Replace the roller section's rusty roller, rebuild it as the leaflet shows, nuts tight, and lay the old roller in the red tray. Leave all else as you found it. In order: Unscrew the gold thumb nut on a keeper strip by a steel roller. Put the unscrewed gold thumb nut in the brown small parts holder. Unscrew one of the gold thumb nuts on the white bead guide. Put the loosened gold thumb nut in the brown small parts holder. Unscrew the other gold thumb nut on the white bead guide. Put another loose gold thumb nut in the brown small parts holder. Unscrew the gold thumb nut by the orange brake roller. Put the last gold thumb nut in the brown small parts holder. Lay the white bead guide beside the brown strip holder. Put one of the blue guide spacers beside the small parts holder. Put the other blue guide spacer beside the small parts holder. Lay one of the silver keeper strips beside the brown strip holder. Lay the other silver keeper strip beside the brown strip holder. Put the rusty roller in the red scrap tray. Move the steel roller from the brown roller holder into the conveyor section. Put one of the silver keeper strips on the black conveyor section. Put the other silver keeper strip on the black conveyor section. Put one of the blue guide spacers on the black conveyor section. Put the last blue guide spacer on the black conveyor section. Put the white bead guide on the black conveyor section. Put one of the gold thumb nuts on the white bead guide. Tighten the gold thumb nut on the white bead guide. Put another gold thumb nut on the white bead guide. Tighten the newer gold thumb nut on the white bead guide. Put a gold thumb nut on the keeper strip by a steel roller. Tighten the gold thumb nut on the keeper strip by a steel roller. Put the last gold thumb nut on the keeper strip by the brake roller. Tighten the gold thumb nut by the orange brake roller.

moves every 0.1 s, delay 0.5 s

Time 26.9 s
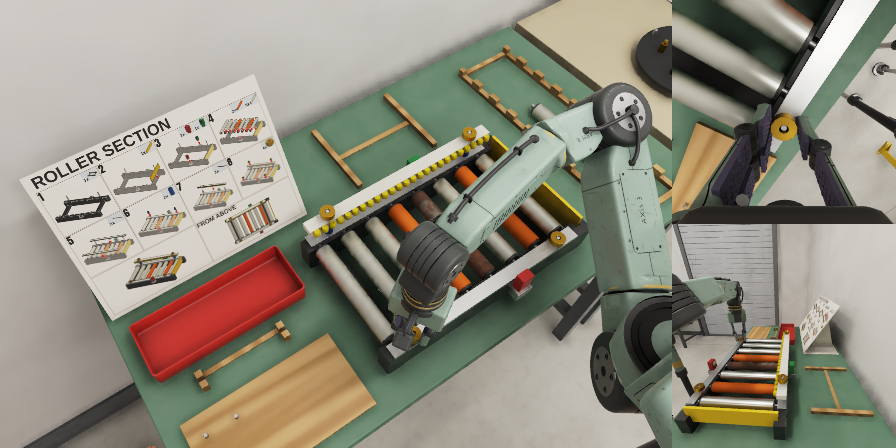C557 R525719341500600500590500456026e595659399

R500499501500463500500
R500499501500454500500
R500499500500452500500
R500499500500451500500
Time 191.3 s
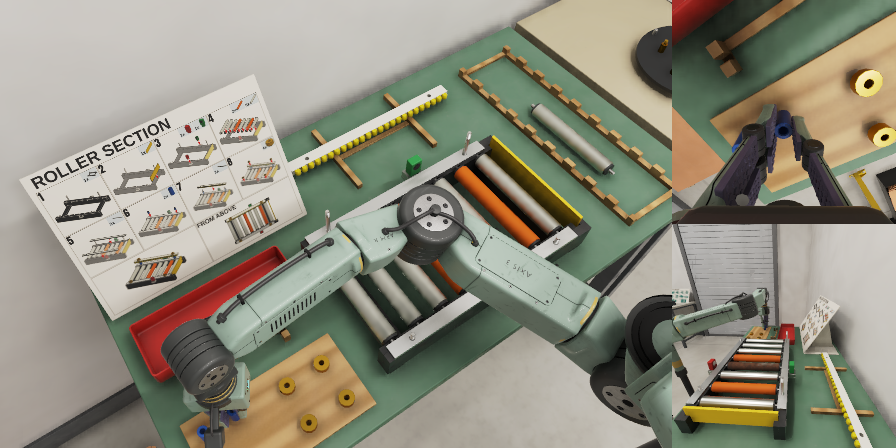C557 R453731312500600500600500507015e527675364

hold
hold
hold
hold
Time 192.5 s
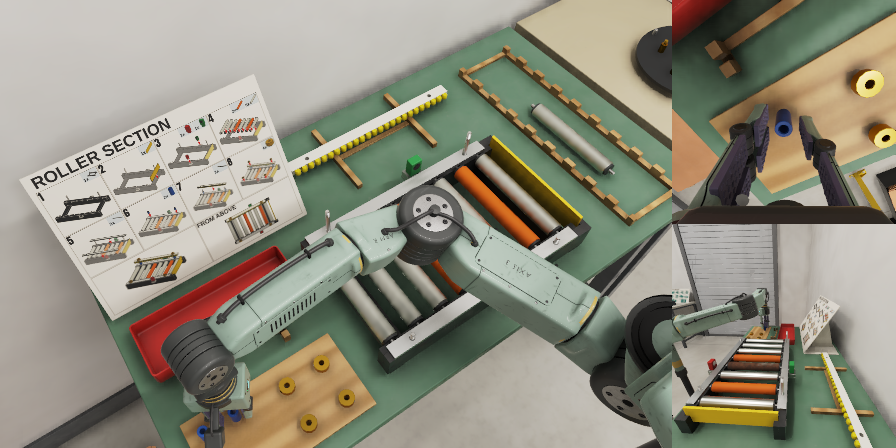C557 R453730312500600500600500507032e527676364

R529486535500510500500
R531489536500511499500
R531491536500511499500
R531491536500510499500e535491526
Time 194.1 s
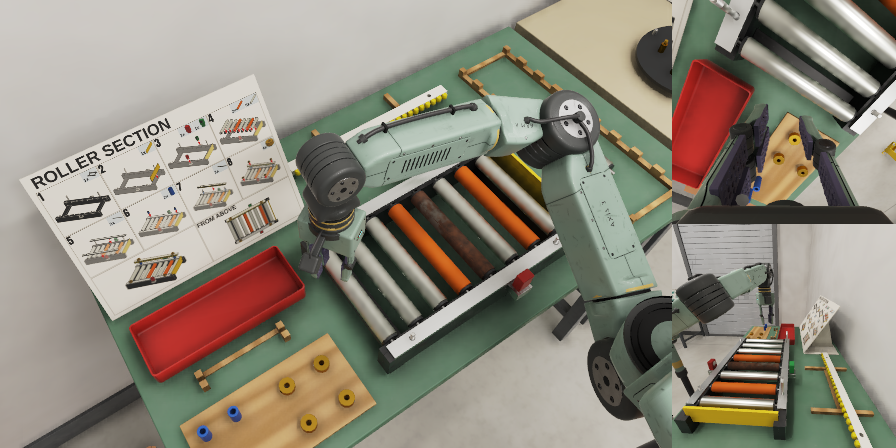C557 R495700363499600500591501458032e575659394

R522500542500511500500e526502502
R523501543500512499500
R522501542501512499500
R522503542501511500500
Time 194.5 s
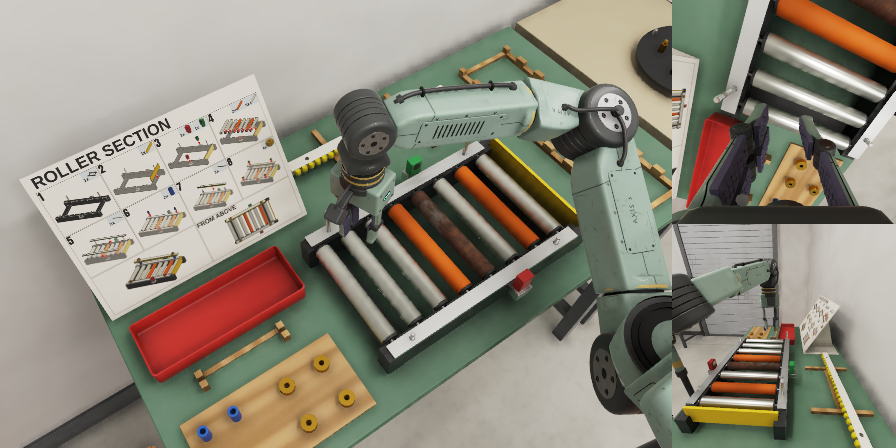C557 R505699381500600500582500443032e590660398

R522506540500511500500e520503500
R519517534500510500500
R511532520501508500500
R504537508501505500500
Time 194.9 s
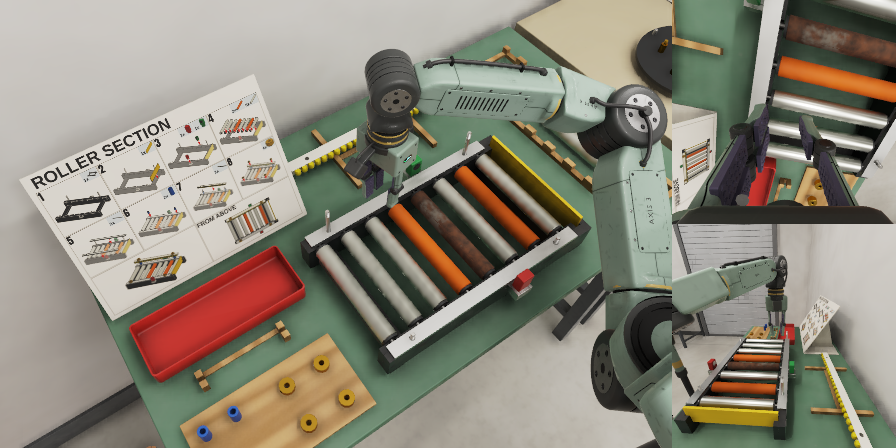C557 R515699400500600500571500429032e601661400

R501529502
R501517500500501500500
R500508500500501500500
hold
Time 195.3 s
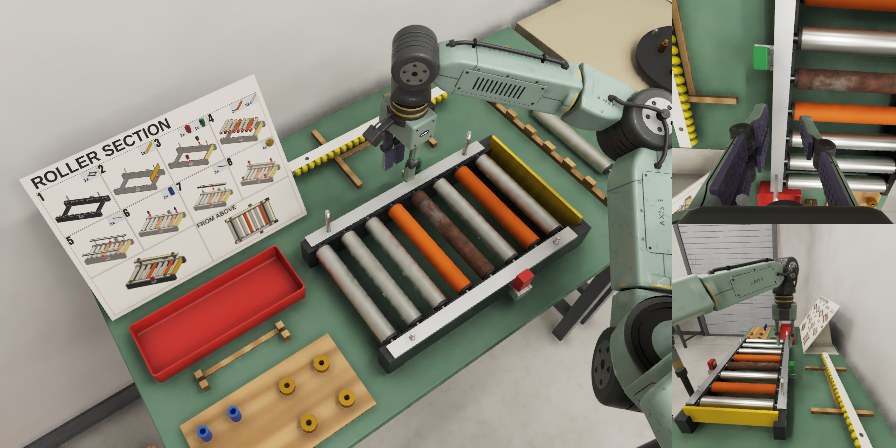C557 R524705415500600500559500419032e610664400

hold
hold
R500502499
R500505499
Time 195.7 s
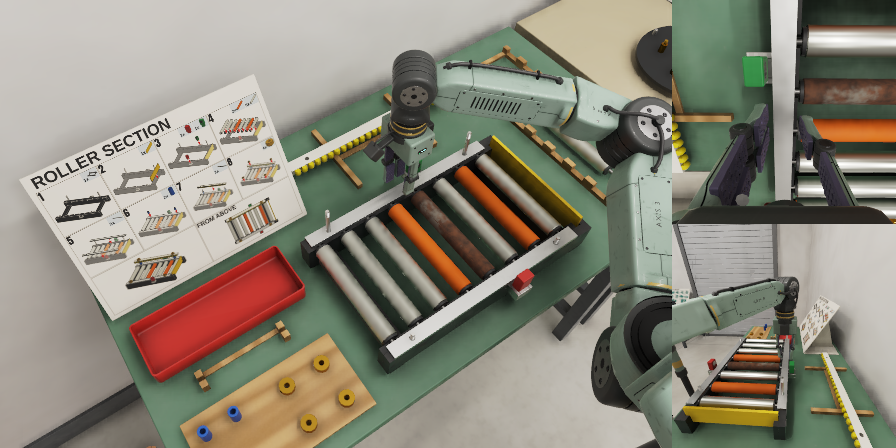C557 R524716417500600500556500417032e612670402

R500507500e501500500
R499509500
R499510500
R500509500
R500507500
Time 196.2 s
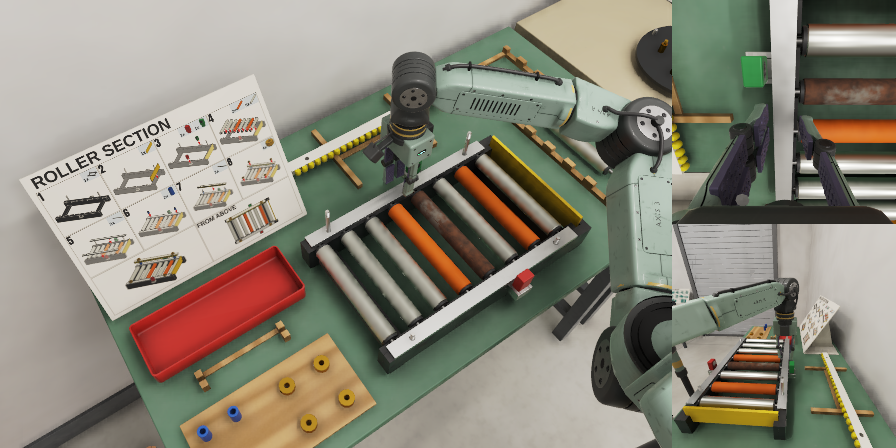C557 R524717416500600500556500417032e612671402

R500505500
R499503500
R500501500
hold
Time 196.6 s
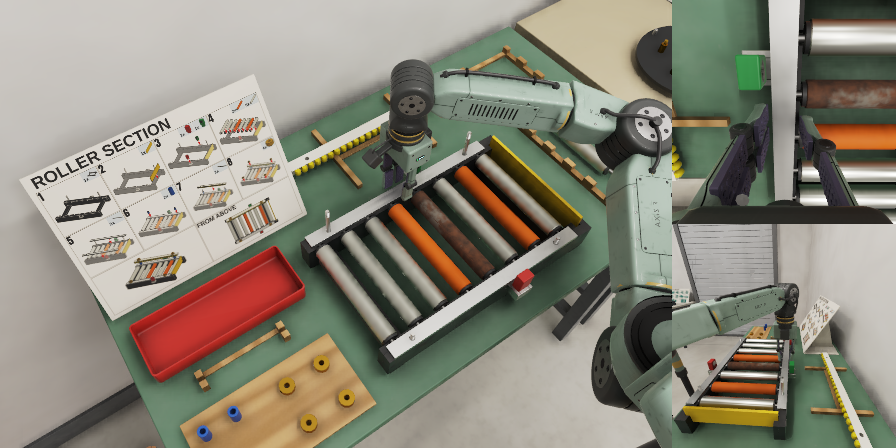C557 R524721416500600500556500417032e612672403

hold
R500500500500500500480
hold
hold
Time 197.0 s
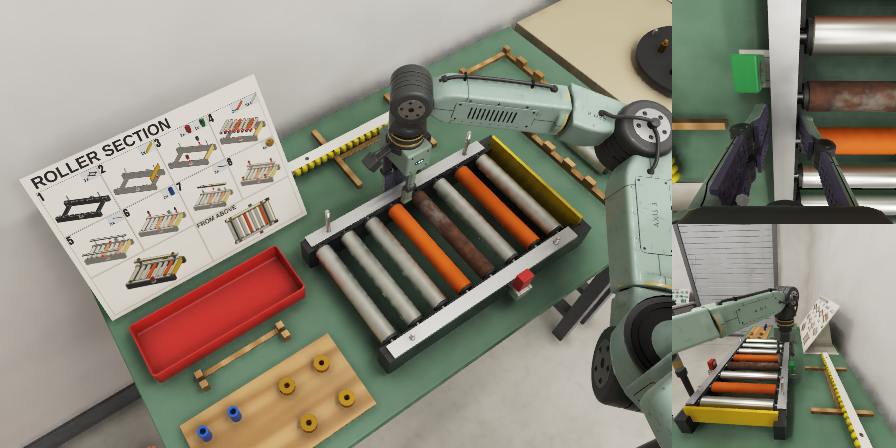C557 R524723416500600500556500417032e613673403

hold
hold
hold
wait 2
R500496500
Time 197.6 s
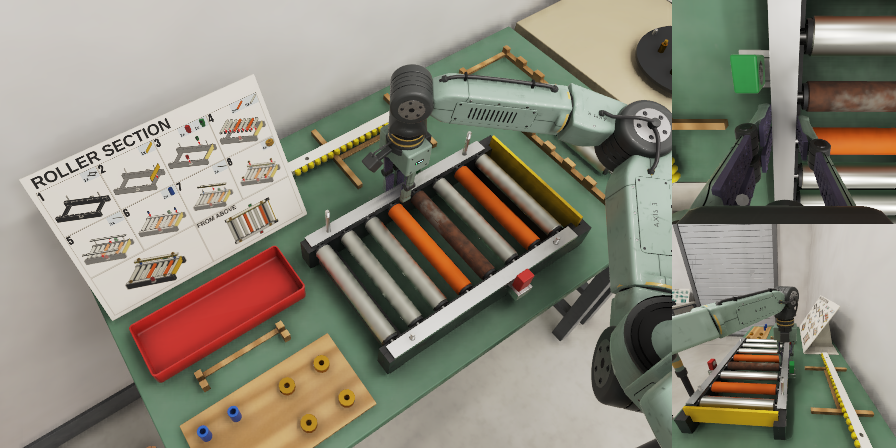C557 R524723416500600500556500417025e613673403

R500492500
R500487500
R500485500
R500483500
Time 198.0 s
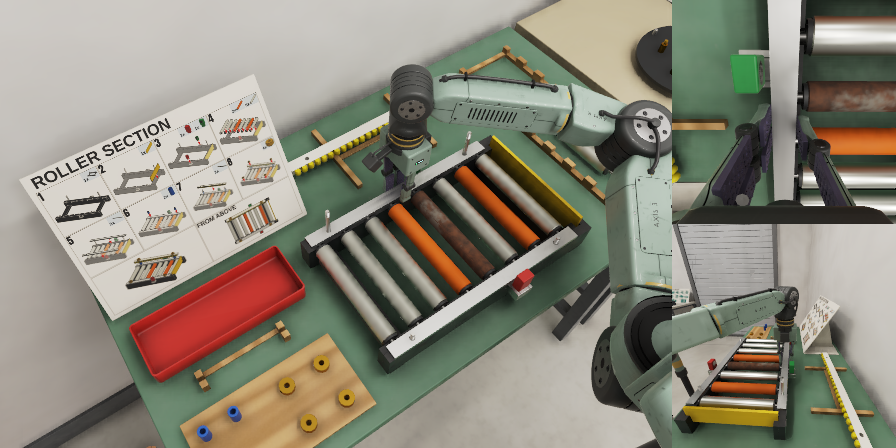C557 R524723416500600500556500417025e613673403

R500483500
R500483500e498489497
R499483500
R499484499
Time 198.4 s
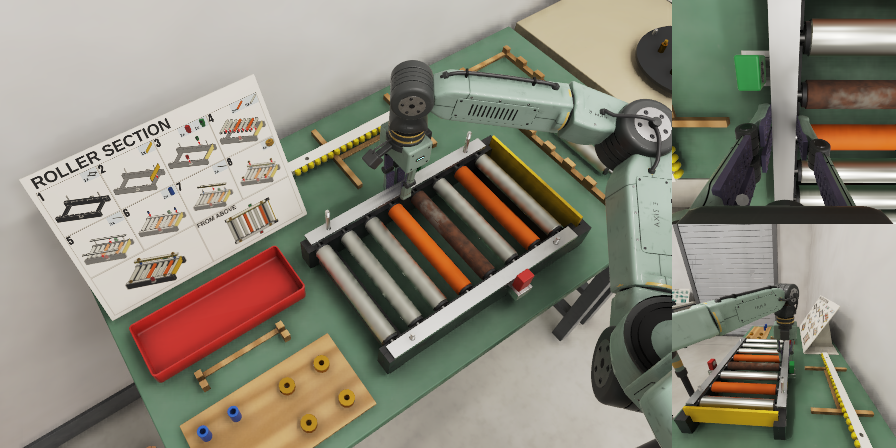C557 R524720416500600500555500417024e612672403

R500484499
R500484500
R500485501
R500488500
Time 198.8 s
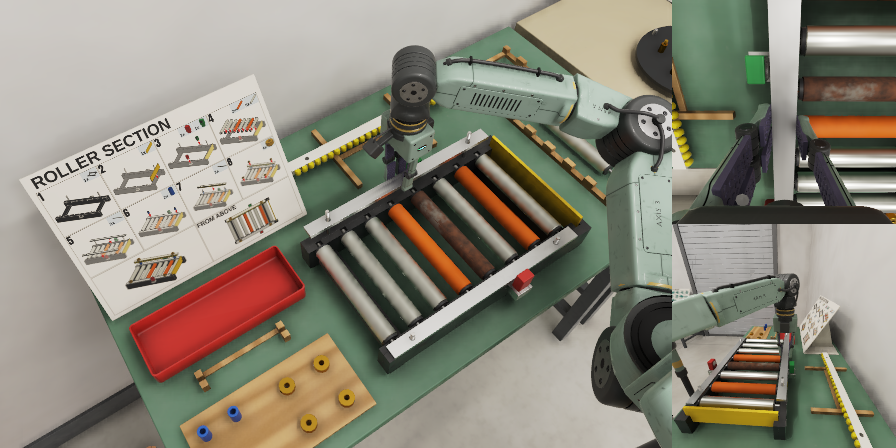C557 R524713416500600500556500417024e612668402

R501491500
R500495500
R500498500
hold
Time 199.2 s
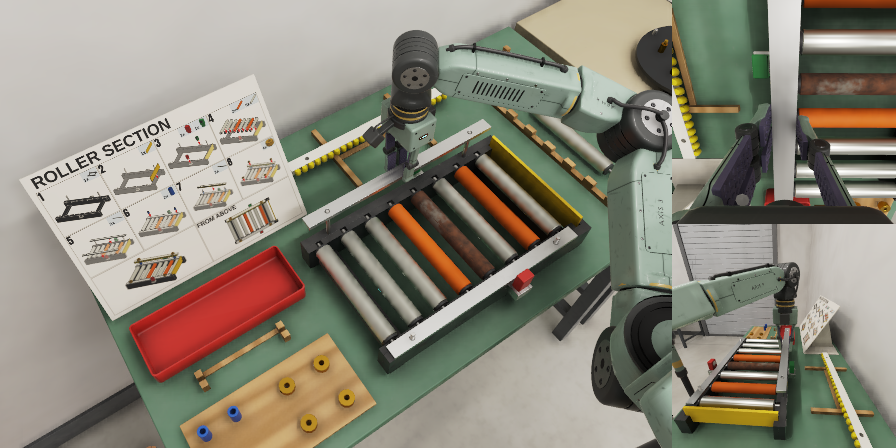C557 R524706416500600500556500417024e611665401

hold
R502500508
R503500517
R505501525e499501500
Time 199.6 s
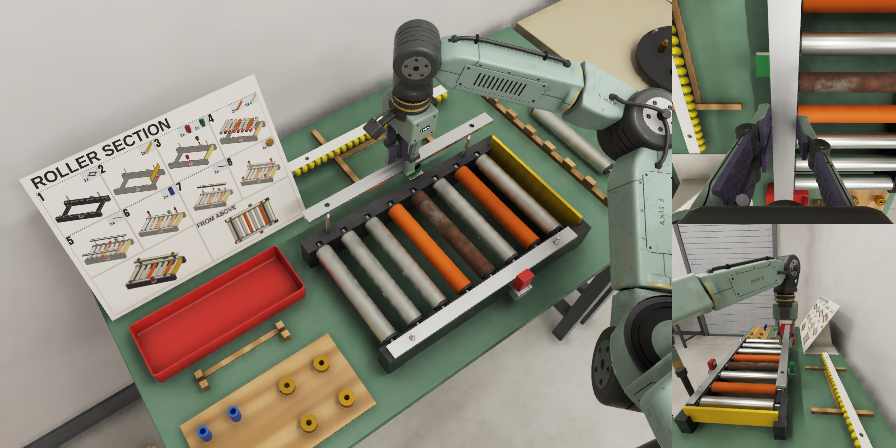C557 R524702416500600500555500417024e610664400

R506502530
R506503532
R506504533
R504507532
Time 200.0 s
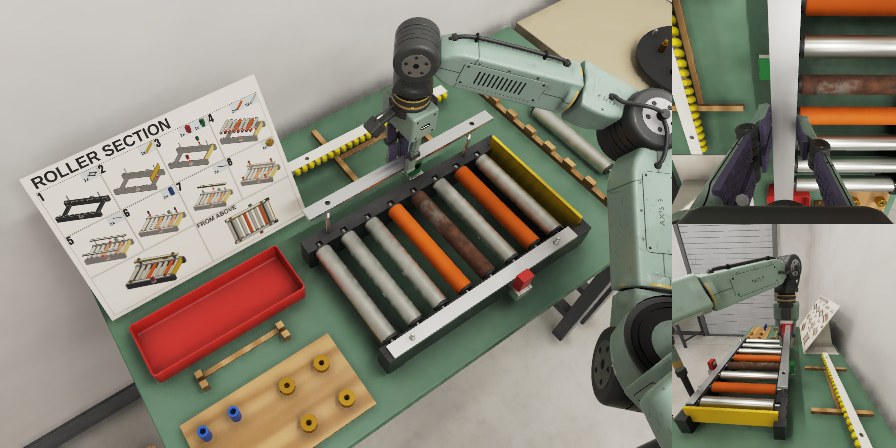C557 R525702419500600500556500417024e610664400

R500511531
R496515529e486506503
R493518526
R490521524
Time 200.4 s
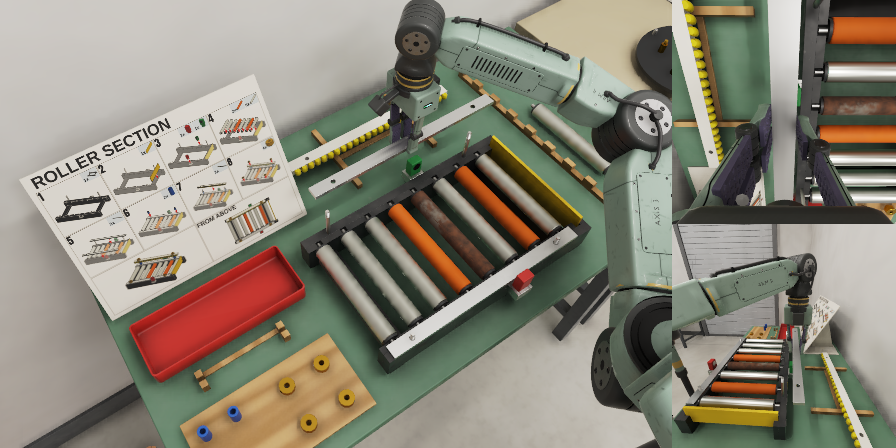C557 R527703432500600499556499417024e609666401

R488524521
R488526519
R489526515
R492528509e492512502
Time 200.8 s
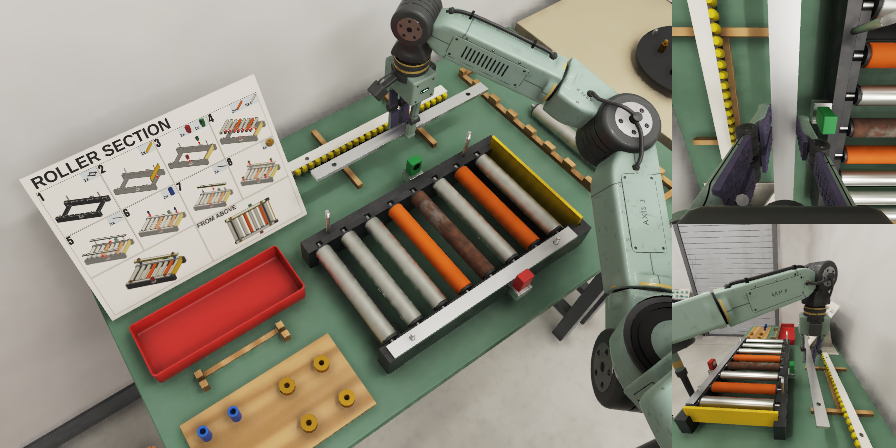C557 R526709445500600499556499417024e604669402

R496530504
R498525502
R499517501
R500508500
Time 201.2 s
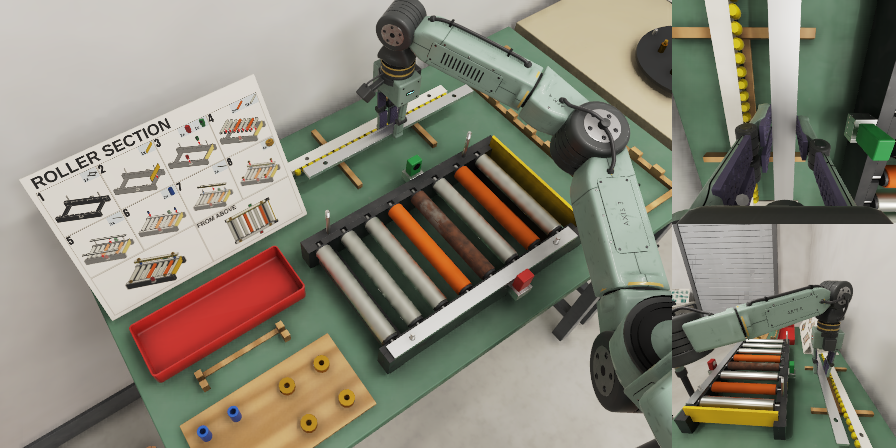C557 R522720454500600499556499417024e595675404

hold
hold
hold
R499502500
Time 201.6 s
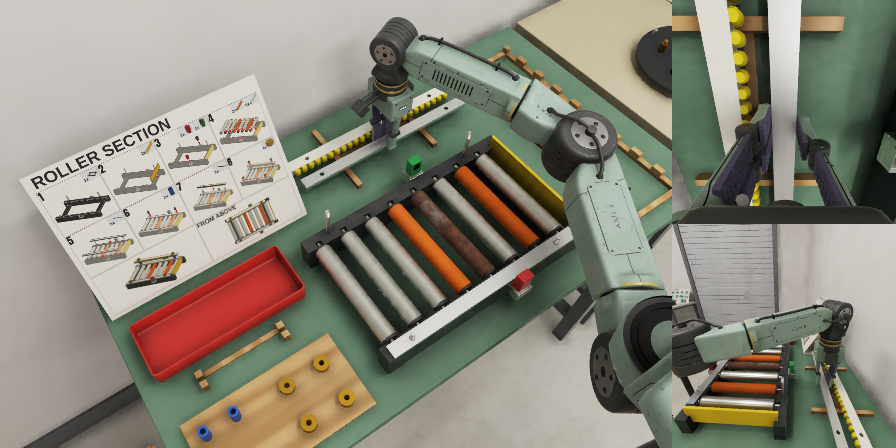C557 R520732457500600500556500417024e593681405

R499504500
R500503500
hold
hold
R500502500500500500514
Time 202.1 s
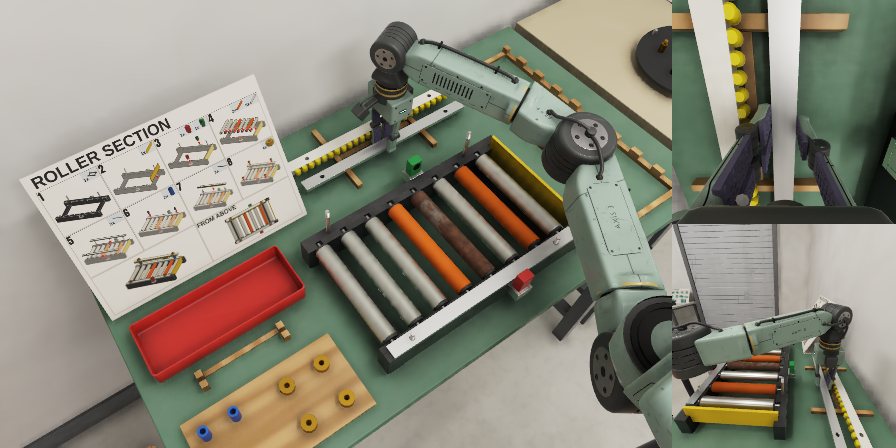C557 R520733457500600500556500417024e594682405

R500502500500500500507
hold
hold
R500494500
R500484500
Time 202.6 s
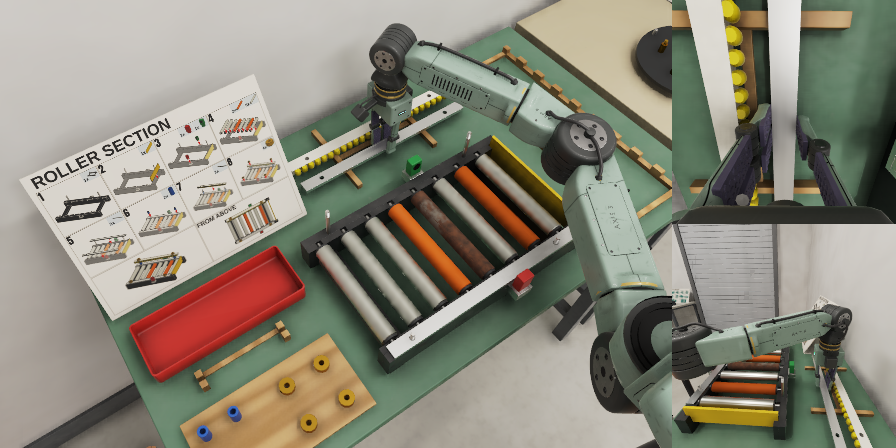C557 R520734457500600500556500417024e594683405

R501473497500497500500e499484497
R502464491500493500500
R503460485500489500500
R505463478500483500500
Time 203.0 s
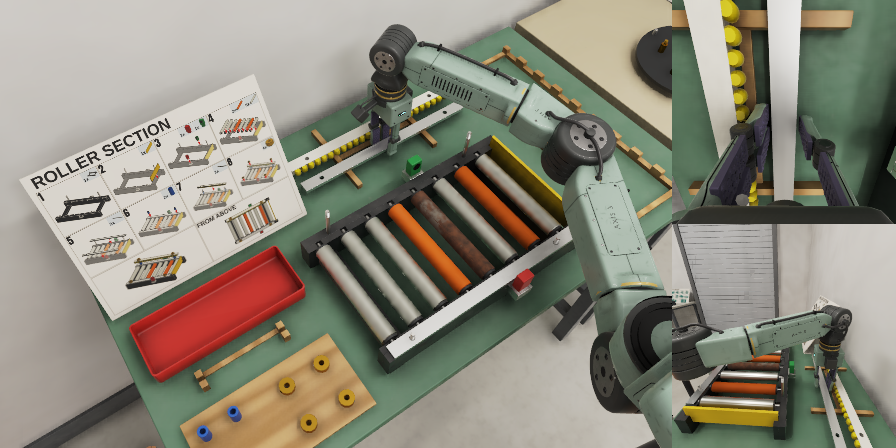C557 R520735457500600500556500417032e594683405

R506466474500480500500
R506466472500478499500e513481495
R507469471499476499500
R509473467499471500500
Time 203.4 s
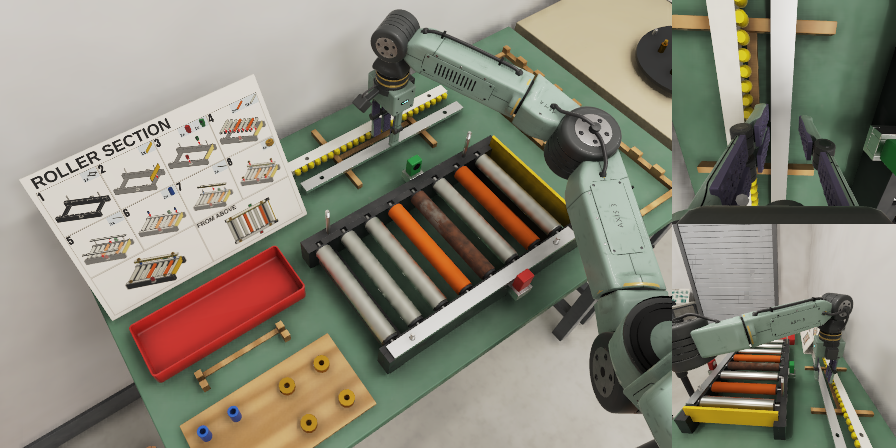C557 R520724455500600500560500420032e594677404

R513481465499467500500e522493497
R516489463499464499500
R517495462499463499500e525499497
R517499462499462499500e527493494
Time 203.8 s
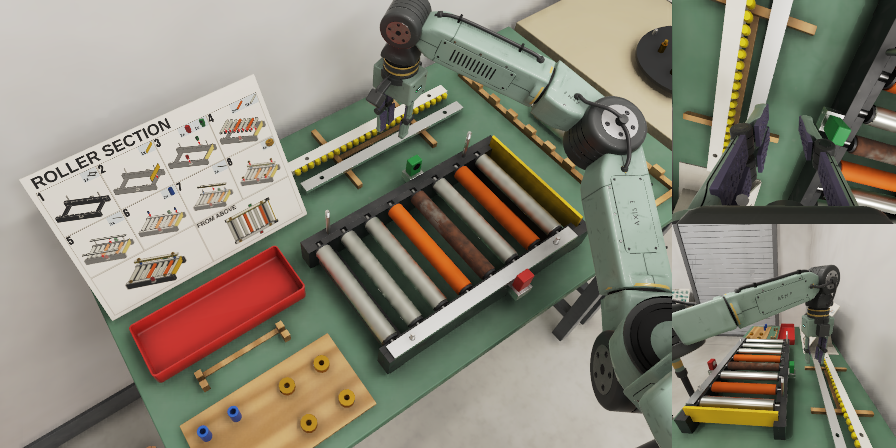C557 R523708444500600501580501440032e600670403

R517500463499462499500
R517501462499461500500e522504496
R517502463498462500500e523496492
R517500463498462499500e521496493
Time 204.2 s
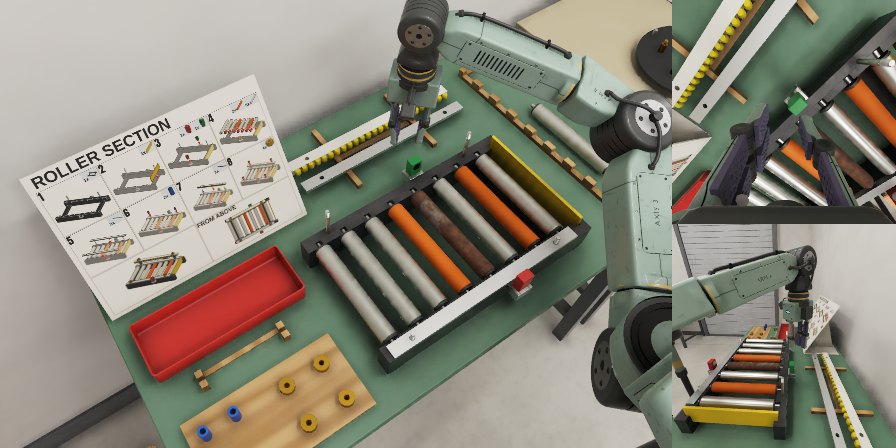C557 R528699429500600501599500484032e609666401

R517499462499462499500e518501495
R516501463499462500500e518498493
R517501462499461500500
R517500461499461499500e514503496
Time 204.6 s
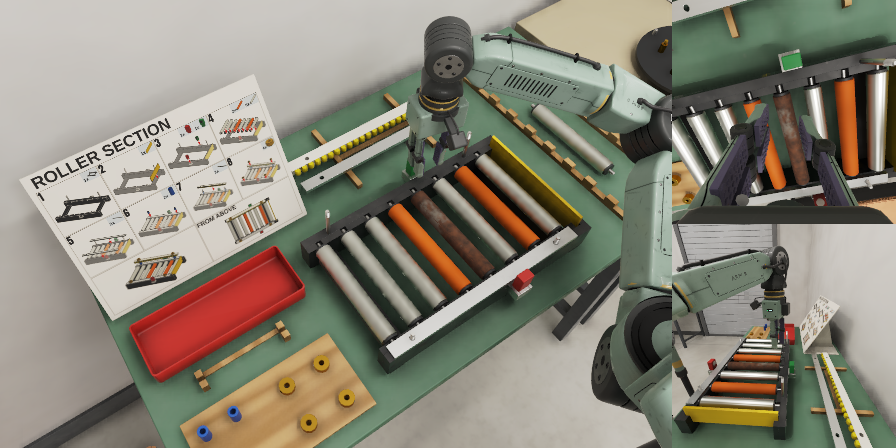C557 R536699412500600502591500541032e621666399

R517501462499461499500e514499494
R517502462499461499500e514498493
R518506463498462500500e514502494
R519512464498463500500e515504494
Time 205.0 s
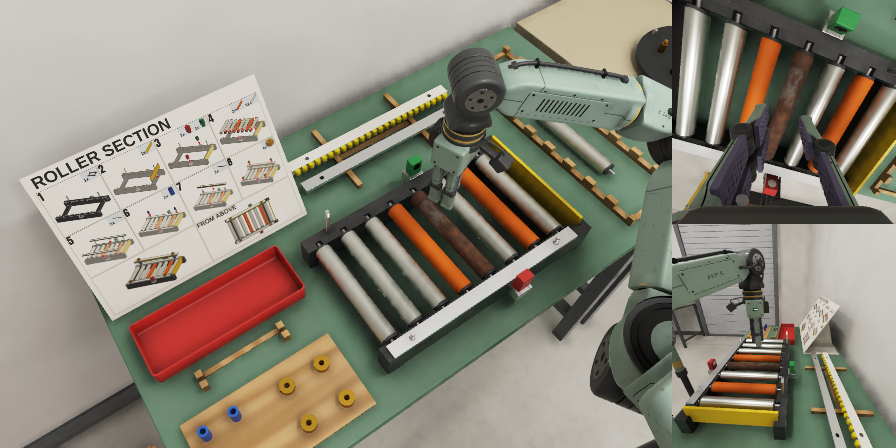C557 R543699396500600501554499584032e630664396

R518521468499467499500e515508496
R514530475499473499500
R509530484499482500500e506522505
R504525493499492500500
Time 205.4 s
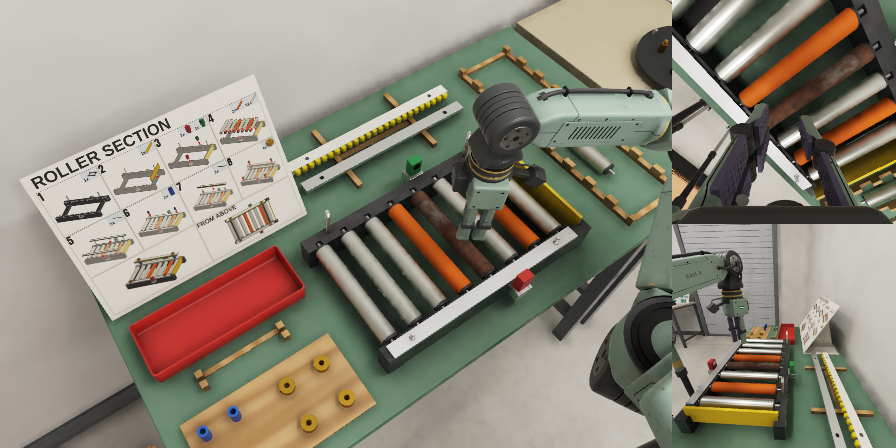C557 R551699379500600502498498600032e636664393

R502517498499498500500
R500507500
hold
hold
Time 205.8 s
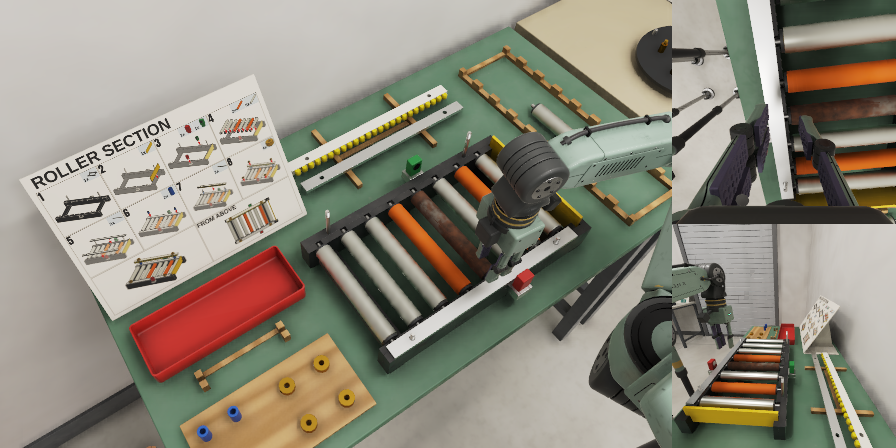C557 R559708366500600501450499587032e642669392

hold
R500503500
R500506500
R500508499
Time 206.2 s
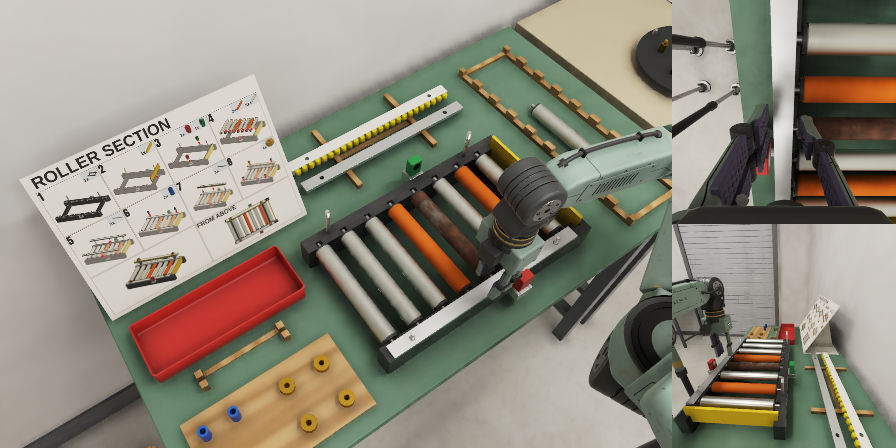C557 R560716364500600500444500583032e643674393

R500509499
R500511499
R500511500
R500508500
R501505500
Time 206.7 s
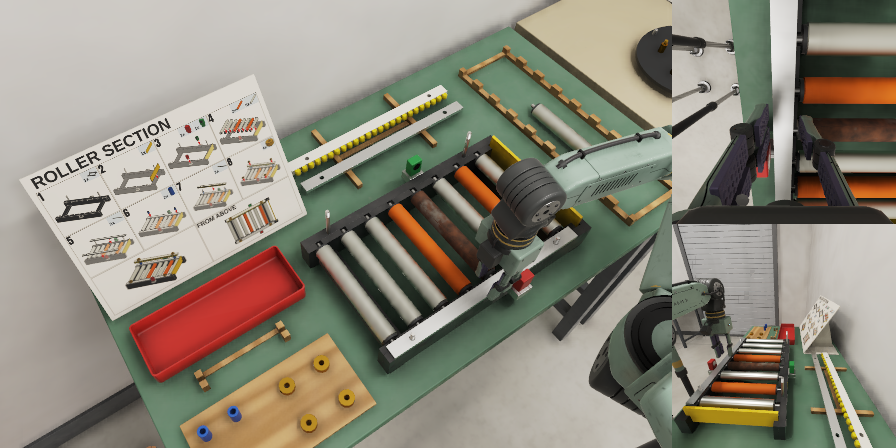C557 R560717364500600500444500583032e643674393

R500502500
R500501500
hold
hold
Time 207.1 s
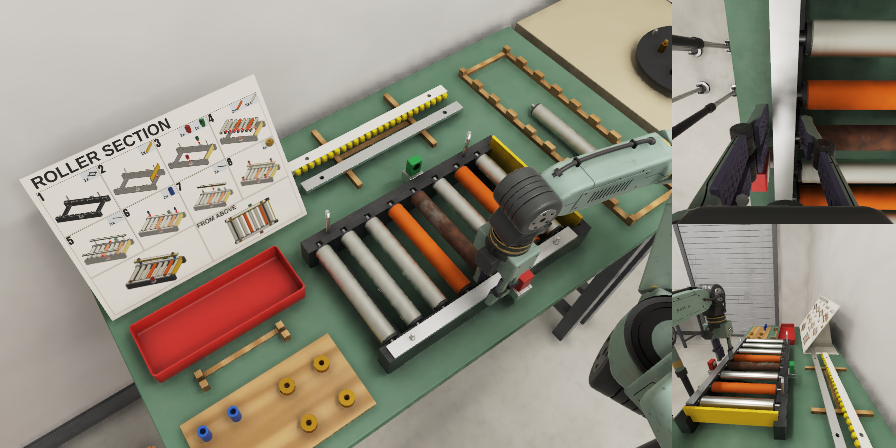C557 R560721364500600500444500583032e643677394

R500500500500500500480
hold
hold
hold
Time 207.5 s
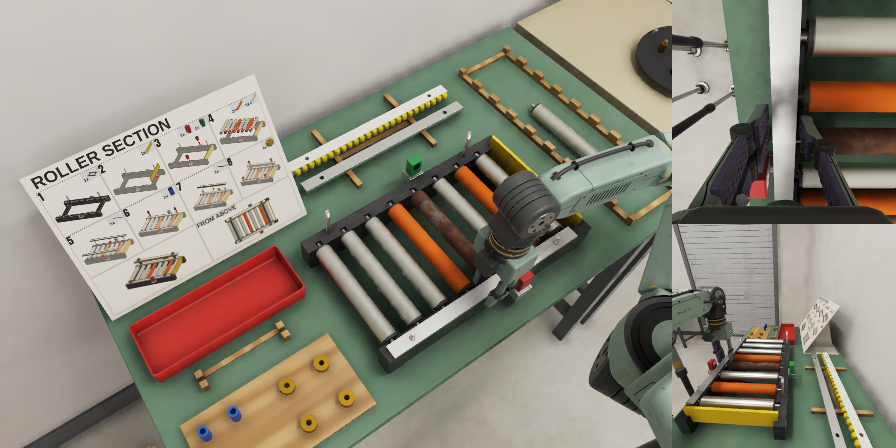C557 R560723363500600500444500583032e643677394

hold
hold
hold
hold
R500497500e500495498
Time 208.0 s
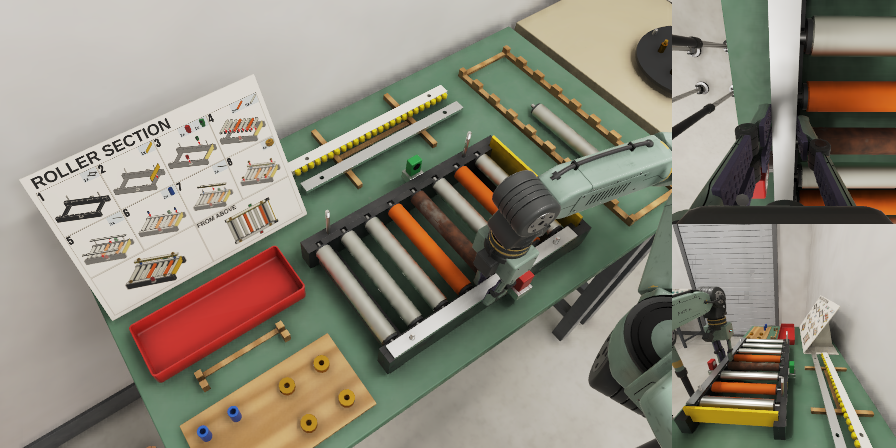C557 R560723364500600500444500583025e643677394

R500493500
R500489500
R500487500
R500486500
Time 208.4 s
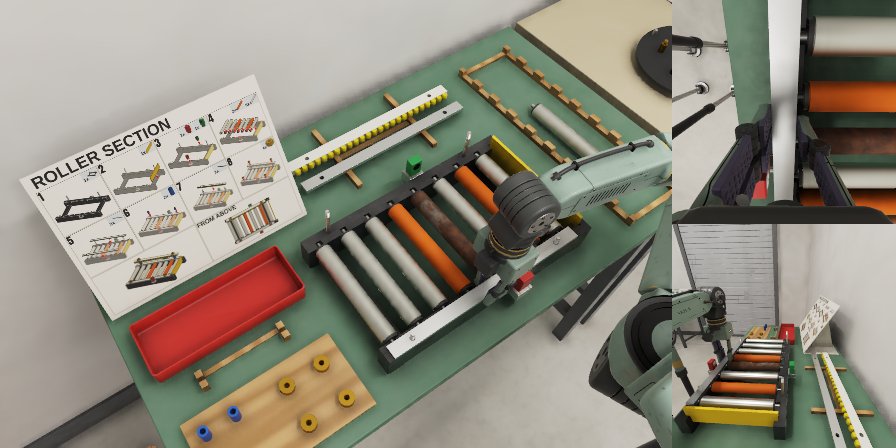C557 R560723363500600500444500583024e643677394

R500486500
R500489500
R500493500
R500496500
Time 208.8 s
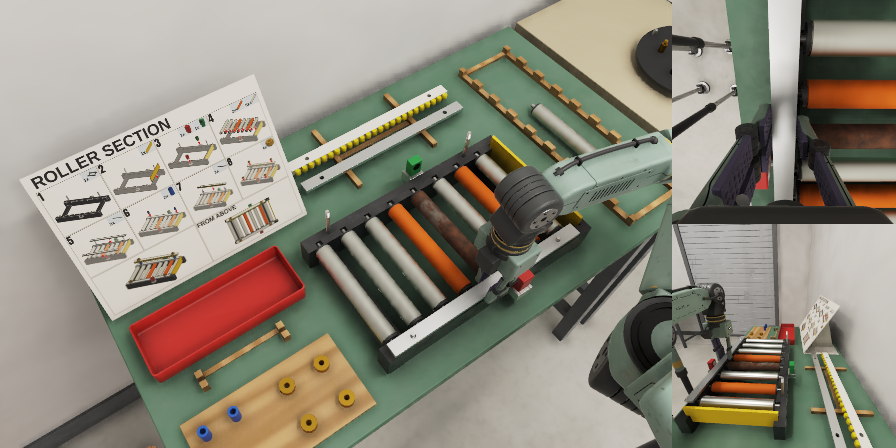C557 R560719363500600500444500583024e643676393

hold
hold
R499491505e501493498
R498482511e503482492
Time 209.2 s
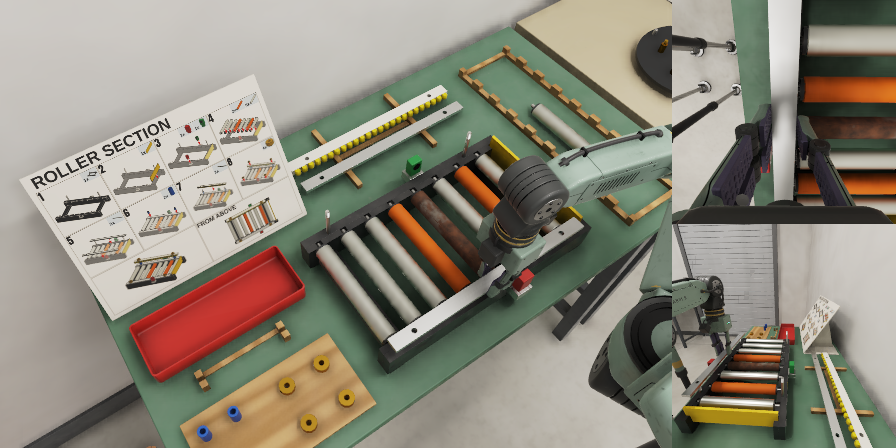C557 R560714363500600500444500583024e643673393

R496475518e504476489
R494473525
R491479533e494493500
R489488537
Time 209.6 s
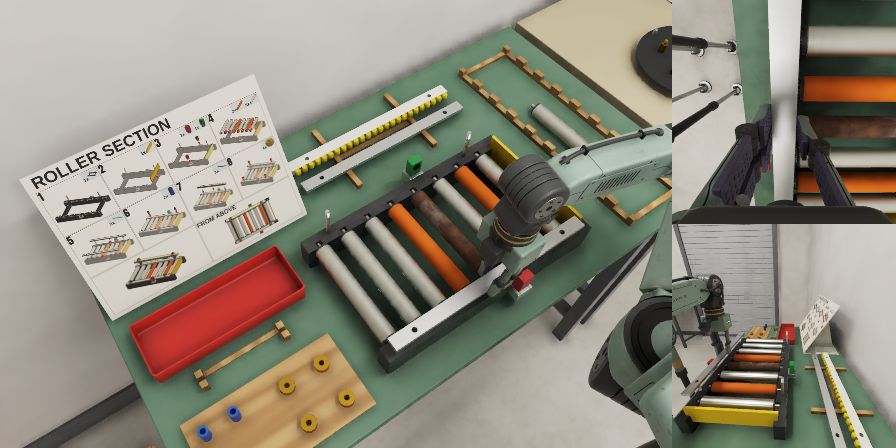C557 R560713364500600500444500583024e643673393

R488494539
R487495540e488501507
R487496539
R487496539
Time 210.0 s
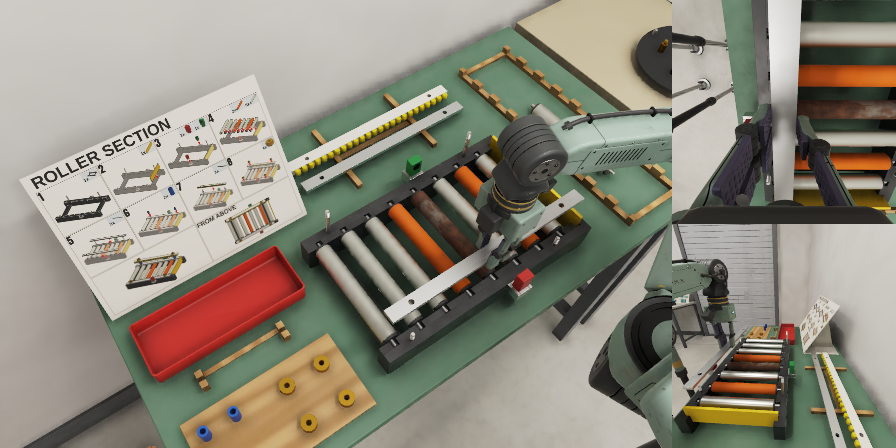C557 R557703373500600500444500583024e643665390

R486498539e484500507
R484499540
R483501539
R483502537e480500507
